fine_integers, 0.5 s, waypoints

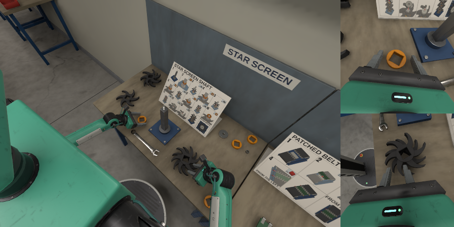R 410 -230 91, 8 60 -80, 99 -12 1, 34. L 514 212 27, 74 -35 -58, -43 -90 0, 80. Base. Camera 147 -255 956, 46 30 -83, 57 -82 2
40977,-22951,9083,-19749,-17524,-6650,3445,51419,21153,2742,25633,-5749,13203,8000,0,0,0

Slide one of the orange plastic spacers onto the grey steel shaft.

40950,-22944,9092,-19748,-17523,-6651,3445,51327,21195,1951,25632,-5740,13209,4000,-21,3,-3
